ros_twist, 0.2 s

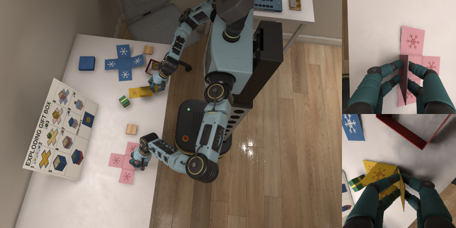R 371 29 834, 39 20 -90, -87 -25 -43, 0, tips 19 -4 129, 19 7 130, -19 8 130, -19 -2 129. L 386 452 833, 27 28 -92, 96 2 29, 0, tips 19 11 129, 19 1 128, -19 -2 129, -19 8 130. Base. Camera 220 677 2118, 3 -37 -93, -99 -13 2

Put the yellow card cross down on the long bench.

right_twist: {linear: {x: -0.007, y: 0.001, z: -0.004}, angular: {x: 0.10, y: -0.25, z: 0.00}}
right_gripper: {position: 0.000}
right_thumb: {thumb_x: 0.000, thumb_y: 0.000, thumb_z: 0.000}
right_index: {index_x: 0.000, index_y: 0.000, index_z: 0.000}
right_middle: {middle_x: 0.000, middle_y: 0.000, middle_z: 0.000}
right_ring: {ring_x: 0.000, ring_y: 0.000, ring_z: 0.000}
left_twist: {linear: {x: -0.013, y: 0.000, z: -0.004}, angular: {x: 0.03, y: -0.42, z: 0.01}}
left_gripper: {position: 0.000}
left_thumb: {thumb_x: 0.000, thumb_y: 0.000, thumb_z: 0.000}
left_index: {index_x: 0.000, index_y: 0.000, index_z: 0.000}
left_middle: {middle_x: 0.000, middle_y: 0.000, middle_z: 0.000}
left_ring: {ring_x: 0.000, ring_y: 0.000, ring_z: 0.000}
cmd_vel: {linear: {x: 0.000, y: 0.000}, angular: {z: 0.00}}
